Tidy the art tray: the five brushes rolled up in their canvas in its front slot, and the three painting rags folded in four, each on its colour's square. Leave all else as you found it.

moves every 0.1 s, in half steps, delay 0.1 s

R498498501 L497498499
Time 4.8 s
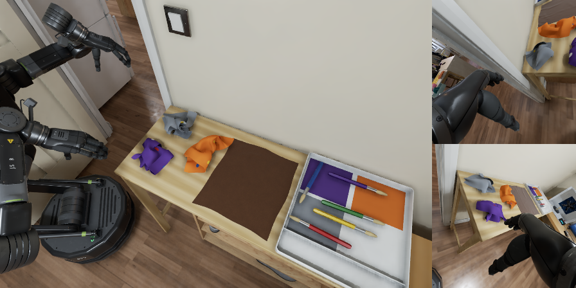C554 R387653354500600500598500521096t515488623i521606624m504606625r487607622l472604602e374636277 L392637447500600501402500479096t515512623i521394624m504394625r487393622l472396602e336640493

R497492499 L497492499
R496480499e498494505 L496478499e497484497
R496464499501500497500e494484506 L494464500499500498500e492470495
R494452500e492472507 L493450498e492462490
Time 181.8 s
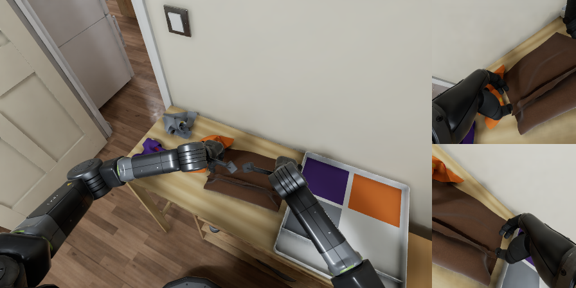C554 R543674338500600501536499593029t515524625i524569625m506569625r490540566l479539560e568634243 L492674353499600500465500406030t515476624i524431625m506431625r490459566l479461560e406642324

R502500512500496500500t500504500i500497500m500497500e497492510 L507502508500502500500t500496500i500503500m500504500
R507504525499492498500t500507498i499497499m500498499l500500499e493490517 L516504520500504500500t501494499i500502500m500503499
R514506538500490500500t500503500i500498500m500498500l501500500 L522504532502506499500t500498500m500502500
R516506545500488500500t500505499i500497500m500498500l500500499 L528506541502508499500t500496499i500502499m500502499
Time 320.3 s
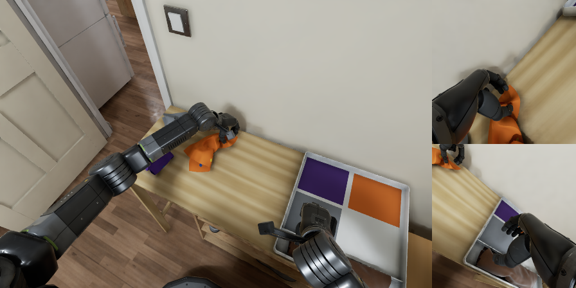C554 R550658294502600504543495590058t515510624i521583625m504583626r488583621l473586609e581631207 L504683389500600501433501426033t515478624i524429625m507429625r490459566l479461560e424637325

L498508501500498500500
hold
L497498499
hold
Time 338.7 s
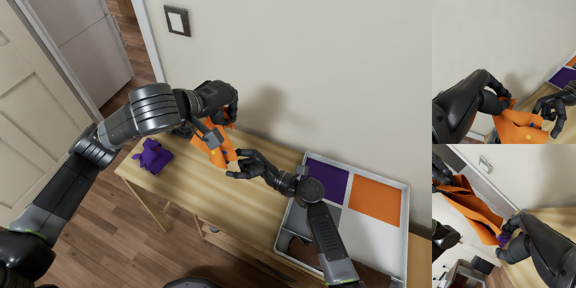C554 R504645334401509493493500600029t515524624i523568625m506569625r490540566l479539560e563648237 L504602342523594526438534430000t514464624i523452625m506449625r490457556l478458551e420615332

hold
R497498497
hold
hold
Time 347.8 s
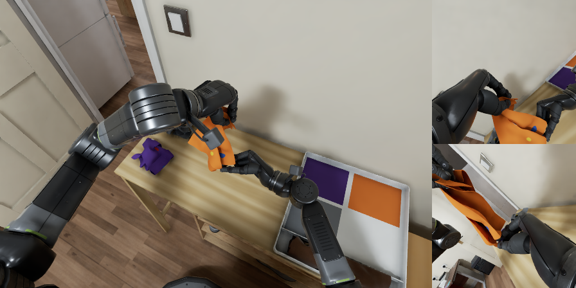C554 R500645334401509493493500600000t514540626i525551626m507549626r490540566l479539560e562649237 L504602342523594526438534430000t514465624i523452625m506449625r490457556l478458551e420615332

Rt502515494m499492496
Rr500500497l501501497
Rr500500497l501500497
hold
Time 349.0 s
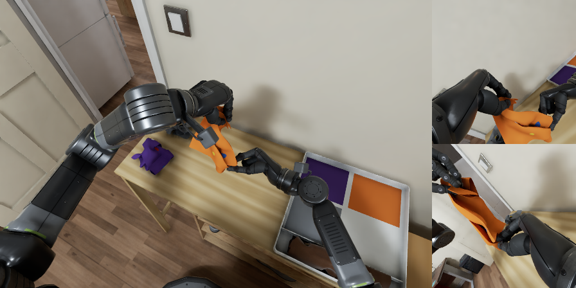C554 R506642333403523497497501600000t514540625i524550626m507547626r490542557l478541552e568642235 L501603344522594526438534429000t514464624i523452625m506449625r490457556l478458551e417616333

R531474491501508472500 L479508507
R529474492501508474500 L479508507498498501500
R527474492501508474500 L481506507498496501500
R525472493499508473500 L481506507
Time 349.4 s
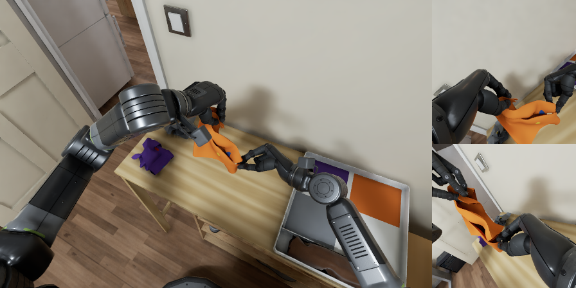C554 R513638332409542503504500600000t514540625i524550626m507547626r490543556l478541551e575631232 L497605346520595525439532427000t514465624i523452625m506449625r490457556l478458551e414617333

R519472495499508473500 L482508509499498503500
R512472498501510474500 L484512508497498503500
R508472499501510474500 L484514508
R506472500501510474500e509446501 L485514505499498503500
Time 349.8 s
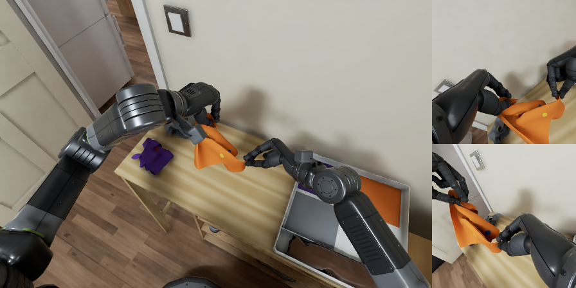C554 R518633332420559510511498599000t514540625i524550626m507547626r490543556l478541551e579620230 L494608347519595524440530426000t514465624i523452625m506449625r490457556l478458551e411619333

R504474499499508473500 L487516505497498503500
R506474498499508473500 L489516504497498503500
R508472499499510475500 L489516504497498503500
R509472501501510474500 L489516504
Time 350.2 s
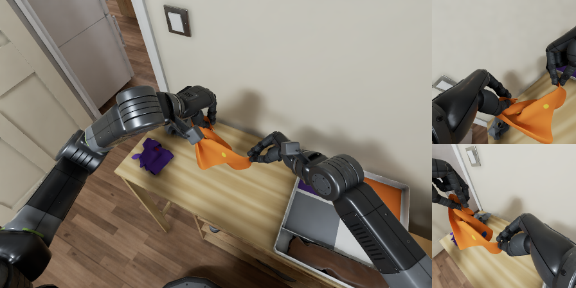C554 R520628332434573514517496598000t514540625i524550626m507547626r490543556l478541551e581609231 L491612349516596522441528424000t514465624i523452625m506449625r490457556l478458551e408621332

R507474502501510474500 L489518504496498501500
R506474500501510474500 L489516504496498501500
R506474498499510475500 L491516503497498503500
R506474498499508475500 L490518502497500503500
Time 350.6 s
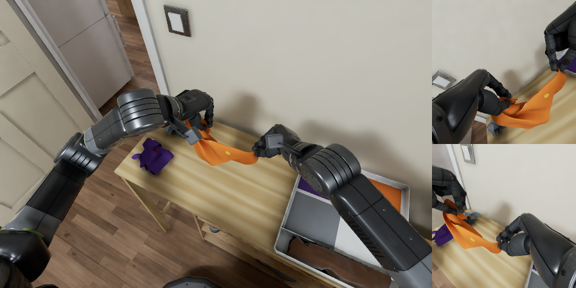C554 R523623333450584520523491597000t514540625i524550626m507547626r490543556l478541551e580601232 L489616350515597520441525423000t514465624i523452625m506449625r490457556l478458551e406623332

R504476499500508477500 L491518503497500503500
R504478501501508478500 L491514503
R503482501500506481500 L492510503498498501500
R502486499499504485500 L494506500498498501500
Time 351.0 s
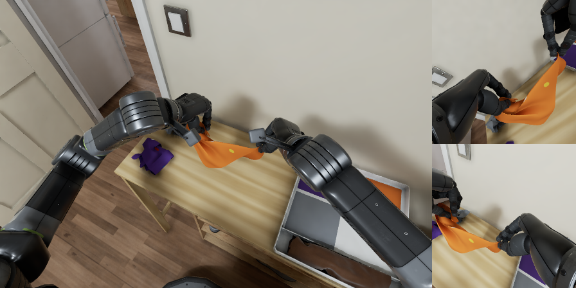C554 R525619333466591522527487595000t514540625i524550626m507547626r490543556l478541551e579595235 L487620351513597518441522422000t514465624i523452625m506449625r490457556l478458551e404625331

R501490497 L497502499
L499500498
hold
hold
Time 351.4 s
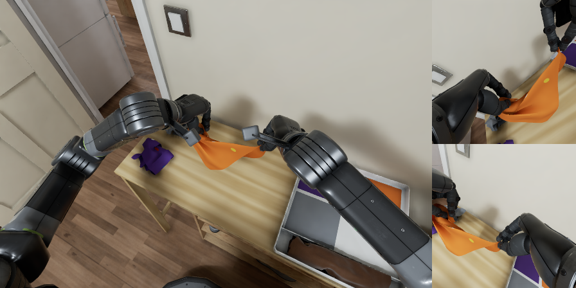C554 R525618333471593522528486595000t514540625i524550626m507547626r490543556l478541551e578592236 L487621351512598518442522422000t514465624i523452625m506449625r490457556l478458551e403626331

hold
hold
hold
hold
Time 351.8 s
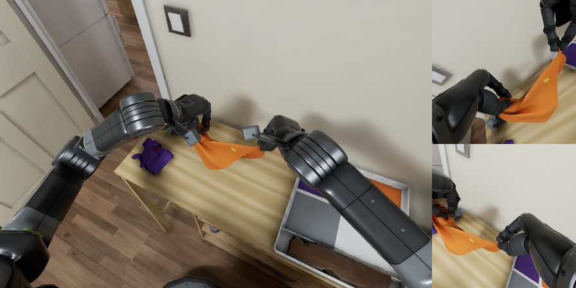C554 R525618333471593522528486595000t514540625i524550626m507547626r490543556l478541551e578592236 L487621351512598518442522422000t514465624i523452625m506449625r490457556l478458551e403626331

hold
hold
hold
hold
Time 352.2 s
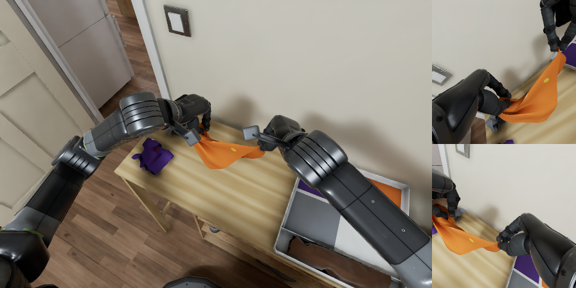C554 R525618333471593522528486595000t514540625i524550626m507547626r490543556l478541551e578592236 L487621351512598518442522422000t514465624i523452625m506449625r490457556l478458551e403626331

hold
hold
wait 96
Lt502484495i499505498m499505497
Lt502494498i501492502m500497500r500501502l501501502
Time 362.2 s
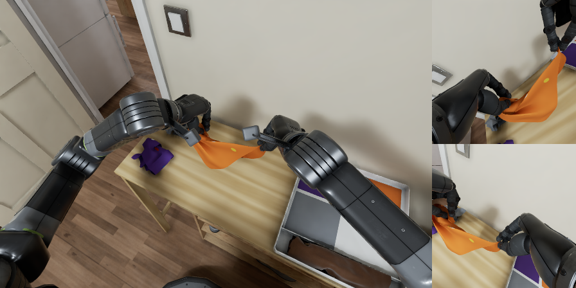C554 R525618333471593522528486595000t514540625i524550626m507547626r490543556l478541551e578592236 L487621351512598518442522422000t514465624i523452625m506449625r490457556l478458551e403626331

Lt501508500i501483502m500483501r500501503l501501503
Lt501517500i501476501m500478500r500501506l501502507
Lt500519501i500478499m500480500r500501505l501502506
Lt500512500
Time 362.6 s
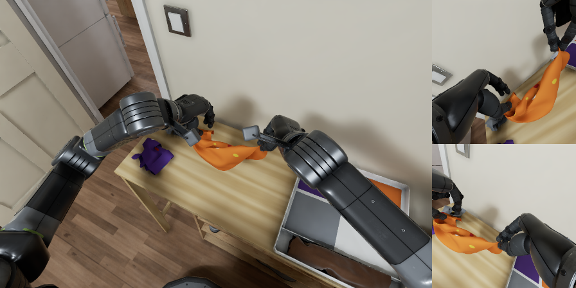C554 R525618333471593522528486595000t514540625i524550626m507547626r490543556l478541551e578592236 L487621351512598518442522422026t515474624i524434627m506431625r490459561l479460556e403626331

Rt502515495 Lt500504500i500494499m500496500r500500502l500501502
Lr500500502l500500502
Lr500500502
Lr500500502
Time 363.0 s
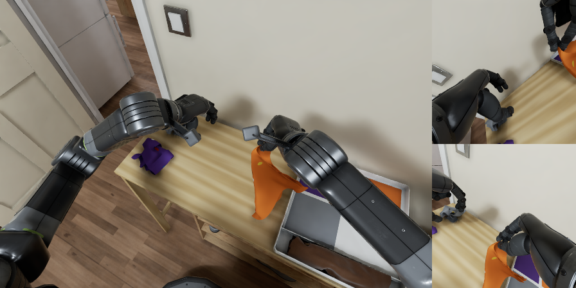C554 R525618333471593522528486595000t514540625i524550626m507547626r490543556l478541551e578592236 L487621351512598518442522422042t515482624i524425625m506425625r490459564l479461559e403626331

hold
Lr500501501
R499496498500502500500 L496498499497500499500
R499494498499502498500 L485498505492504496500
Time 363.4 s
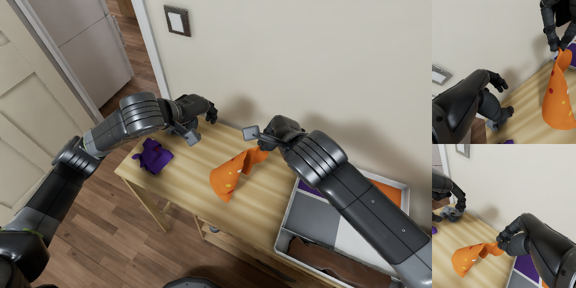C554 R525618333471593522528486595000t515540625i524550626m507547626r490543556l478541551e578592236 L487621351512598518442522422042t515482624i524425625m506425625r490459566l479461560e403626331

R497490499501502496500 L472498512487506494500
R494486500500502494500 L463498520481506490500
R493484498499502492500e492478507 L461500522478508487500e450510492
R496484499497504492500 L468506518477508483500
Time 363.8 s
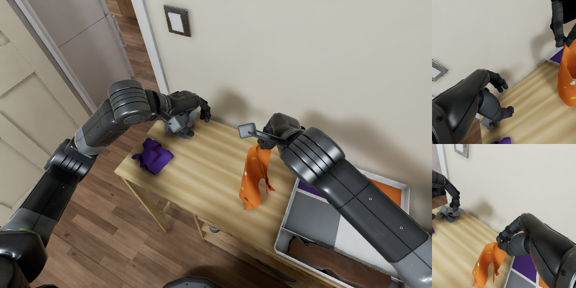C554 R525616333474594522529485595000t515540625i524550626m507547626r490543556l478541551e577591237 L481621354519598506439516422042t515482624i524425625m506425625r490460566l479461560e398627330

R496482499498504494500 L480514509476506481500
R497482499500504494500 L492520503478504480500
R499484498500502494500 L500524500479502482500
R497484497497502492500 L500526500479502482500
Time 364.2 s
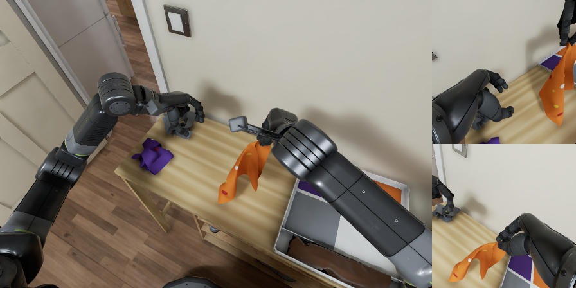C554 R524613334480595522531485594000t515540625i524550626m507547626r490543556l478541551e575587238 L478624356532594488438512422042t515482624i524425625m506425625r490460566l479461560e390632327

R497482499499504492500 L499526503478502480500
R497482499499504492500 L498526501478504480500
R497484499498504494500 L498528501478504480500
R497484499498502494500 L500528500478502480500
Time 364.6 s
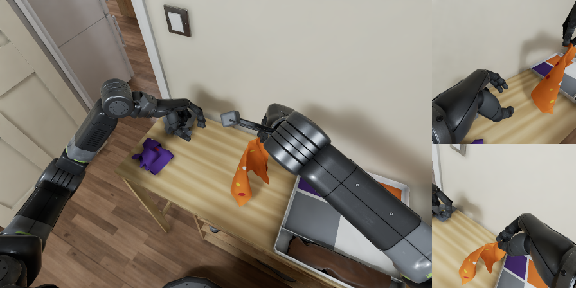C554 R524610334486597521532484593000t515540625i524550626m507547626r490543556l478541551e573583240 L478630356544585472437508422042t515482624i524425625m506425625r490460566l479461560e386639323

R496484499499502492500 L499528498478502480500
R497484497499504492500 L499526498480502480500
R497484497500504494500 L500526500478504480500
R496484499500502494500 L502528499478504480500
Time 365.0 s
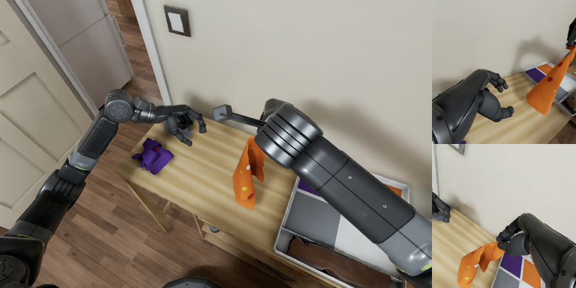C554 R524606334491597521534483593000t515540625i524550626m507547626r490543556l478541551e571580242 L479636356556572459437504422042t515482624i524425625m506425625r490460566l479461560e384647318

R496484499499502492500 L502528499479502482500
R497486499497504492500 L501524497481502483500
R497488499 L501518497484502485500
R499490498499502496500 L501514497487502488500
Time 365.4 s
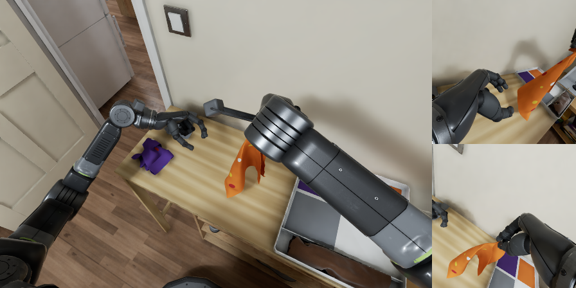C554 R523604334497598520535483592000t515540625i524550626m507547626r490543556l478541551e569577244 L479641355564557447436501424042t515482624i524425625m506425625r490460566l479461560e385653314

R499492498 L501510497491502493500
hold
hold
L501498497
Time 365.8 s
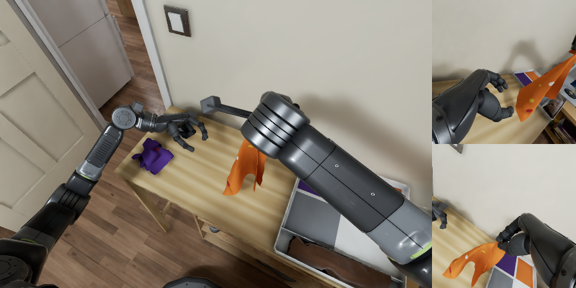C554 R523603335498598519535483592000t515540625i524550626m507547626r490543556l478541551e568576245 L479643355566550444435500424042t515482624i524425625m506425625r490460566l479461560e386656312

hold
R501498496
R502498495 L503498497
hold
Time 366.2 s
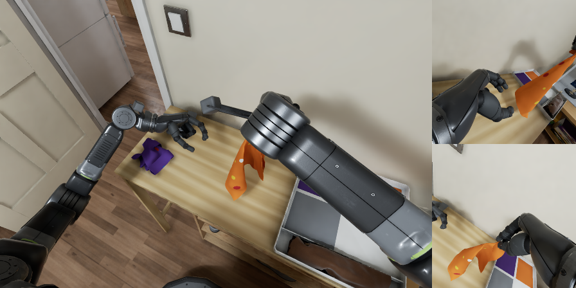C554 R523603334498598519535483592000t515540625i524550626m507547626r490543556l478541551e568576245 L480643355566550444435500424042t515482624i524425625m506425625r490460566l479461560e386656312

hold
L501498497
hold
hold
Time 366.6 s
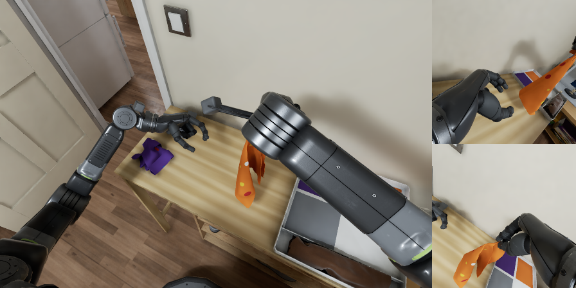C554 R523603334498598519535483592000t515540625i524550626m507547626r490543556l478541551e568576245 L480643355566550444435500424042t515482624i524425625m506425625r490460566l479461560e386656312

hold
hold
hold
hold
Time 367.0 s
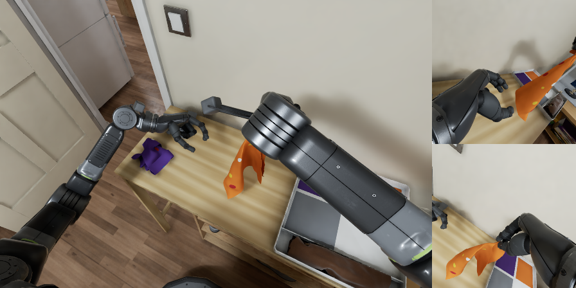C554 R523603334498598519535483592000t515540625i524550626m507547626r490543556l478541551e568576245 L480643355566551444435500424042t515482624i524425625m506425625r490460566l479461560e386656312

hold
hold
hold
hold
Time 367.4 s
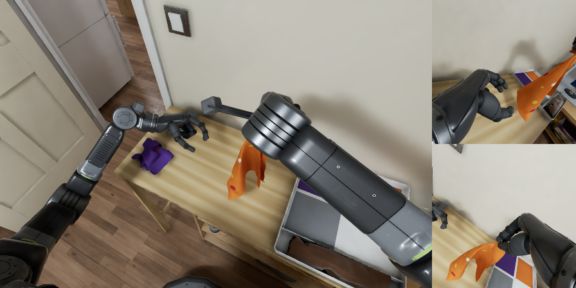C554 R523603334498598519535483592000t515540625i524550626m507547626r490543556l478541551e568576245 L480643355566550444435500424042t515482624i524425625m506425625r490460566l479461560e386656312

hold
hold
hold
hold
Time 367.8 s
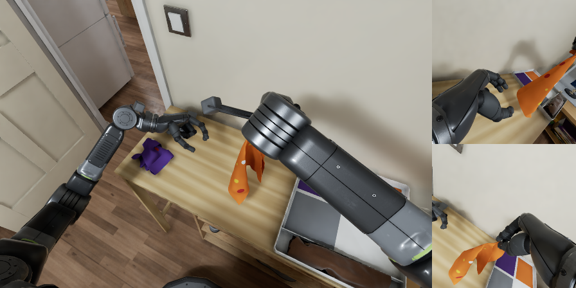C554 R523603334498598519535483592000t515540625i524550626m507547626r490543556l478541551e568576245 L480643355566550444435500424042t515482624i524425625m506425625r490460566l479461560e386656312

hold
hold
hold
hold
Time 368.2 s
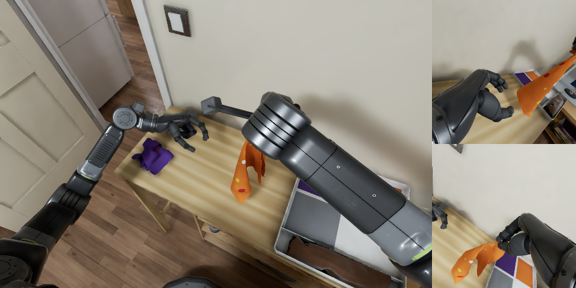C554 R523603334498598519535483592000t515540625i524550626m507547626r490543556l478541551e568576245 L480643355566551444435500424042t515482624i524425625m506425625r490460566l479461560e386656312

hold
hold
hold
hold
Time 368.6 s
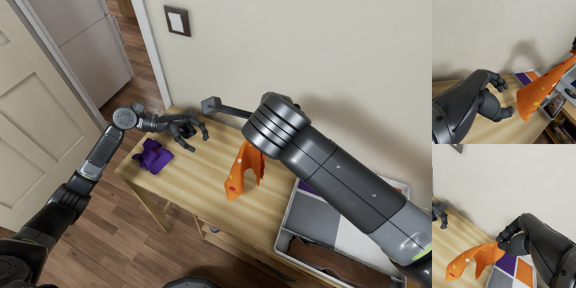C554 R523603334498598519535483592000t515540625i524550626m507547626r490543556l478541551e568576245 L480643355566551444435500424042t515482624i524425625m506425625r490460566l479461560e386656312

hold
hold
hold
hold
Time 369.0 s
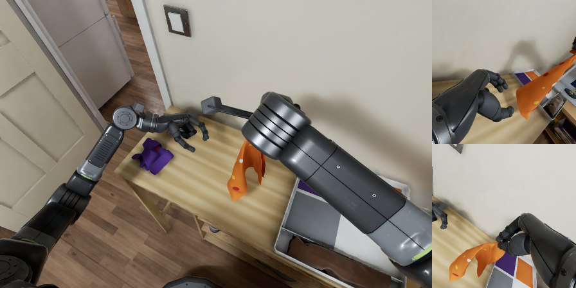C554 R523603334498598519535483592000t515540625i524550626m507547626r490543556l478541551e568576245 L480643355566551444435500424042t515482624i524425625m506425625r490460566l479461560e386656312

hold
hold
hold
hold
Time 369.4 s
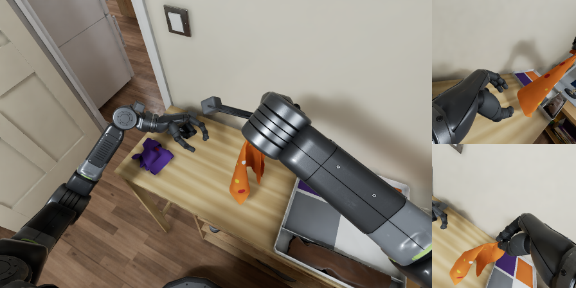C554 R523603334498598519535483592000t515540625i524550626m507547626r490543556l478541551e568576245 L480643355566551444435500424042t515482624i524425625m506425625r490460566l479461560e386656312

hold
hold
hold
hold
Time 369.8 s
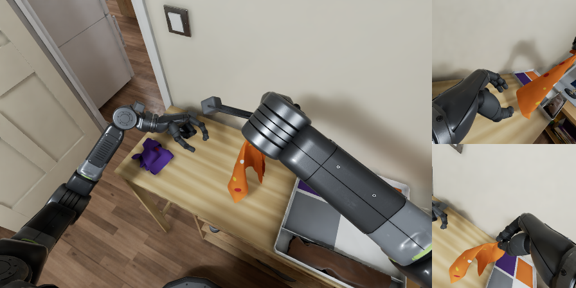C554 R523603334498598519535483592000t515540625i524550626m507547626r490543556l478541551e568576245 L480643355566551444435500424042t515482624i524425625m506425625r490460566l479461560e386656312

hold
hold
hold
hold
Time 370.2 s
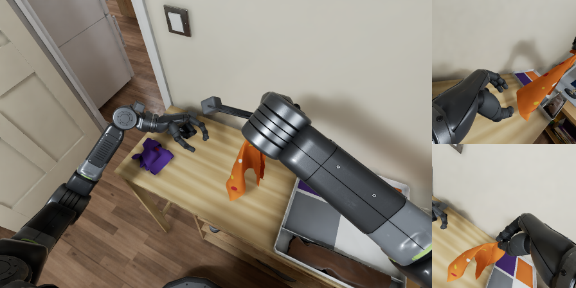C554 R523603334498598519535483592000t515540625i524550626m507547626r490543556l478541551e568576245 L480643355566551444435500424042t515482624i524425625m506425625r490460566l479461560e386656312

hold
hold
hold
hold
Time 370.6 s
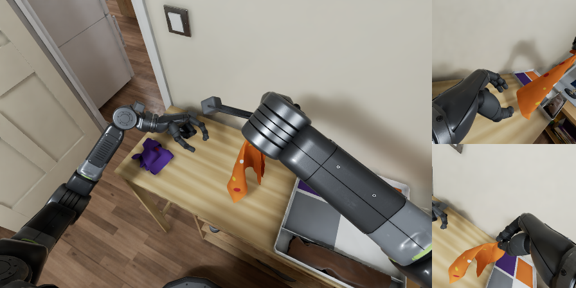C554 R523603334498598519535483592000t515540625i524550626m507547626r490543556l478541551e568576245 L480643355566551444435500424042t515482624i524425625m506425625r490460566l479461560e386656312

hold
hold
hold
hold
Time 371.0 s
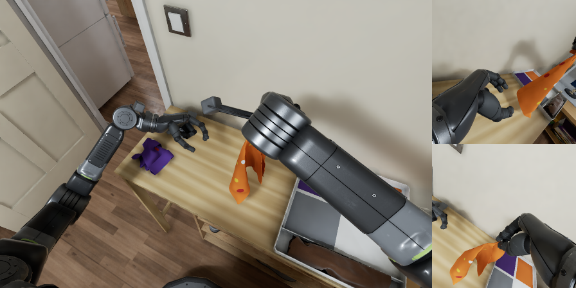C554 R523603334498598519535483592000t515540625i524550626m507547626r490543556l478541551e568576245 L480643355566551444435500424042t515482624i524425625m506425625r490460566l479461560e386656312

hold
hold
hold
hold
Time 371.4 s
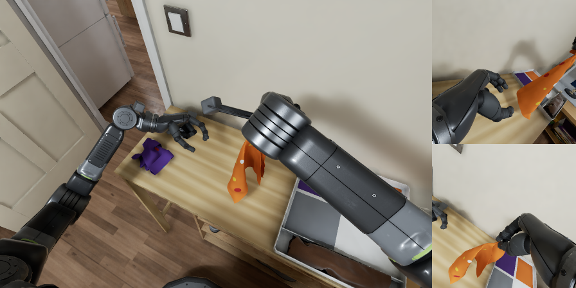C554 R523603334498598519535483592000t515540625i524550626m507547626r490543556l478541551e568576245 L480643355566551444435500424042t515482624i524425625m506425625r490460566l479461560e386656312

hold
hold
hold
hold
R501498496502494499500
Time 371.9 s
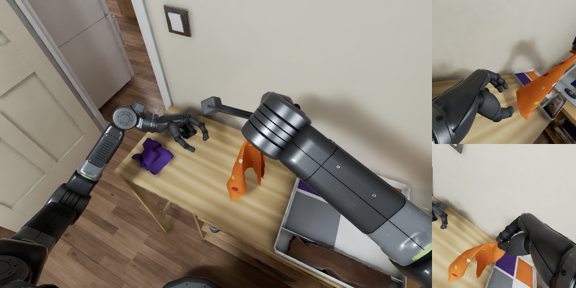C554 R523603334498598519535483592000t515540625i524550626m507547626r490543556l478541551e568576245 L480643355566551444435500424042t515482624i524425625m506425625r490460566l479461560e386656312

R500498494502486499500
R502498493501478497500
R502500493501472497500
R500500494499470498500e514510484
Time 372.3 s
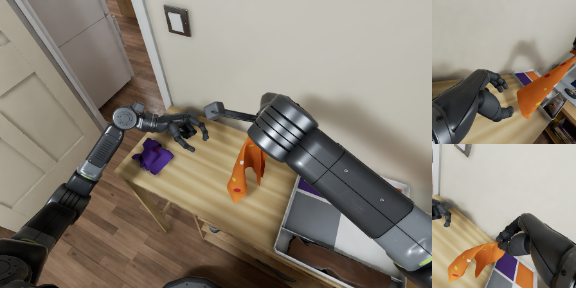C554 R523603334497598520526482595000t515540625i524550626m507547626r490543556l478541551e570578243 L480643355566550444435500424042t515482624i524425625m506425625r490460566l479461560e386656312

R500500494499470498500
R500500494501472497500
R500500494502472499500
R500500494502470499500
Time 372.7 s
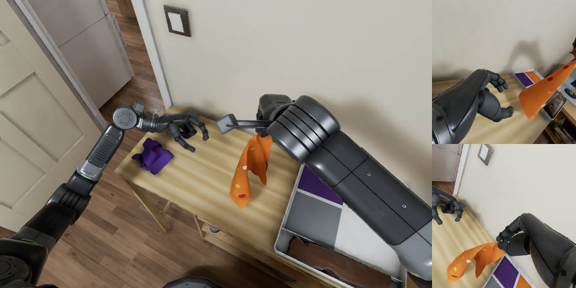C554 R523604333495598519504481598000t515540625i524550626m507547626r490543556l478541551e573581240 L480643355566551444435500424042t515482624i524425625m506425625r490460566l479461560e386656312

R500500494501470497500
R500500494499470498500
R500498494499470498500
R500500494501470497500
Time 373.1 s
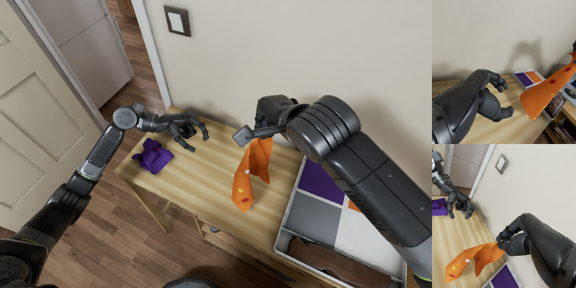C554 R523604332492598518482481596000t515540625i524550626m507547626r490543556l478541551e574584239 L480643355566551444435500424042t515482624i524425625m506425625r490460566l479461560e386656312

R500500494501470497500
R500502494501472497500
R500500494500472500500
R500500494499470498500e498512507
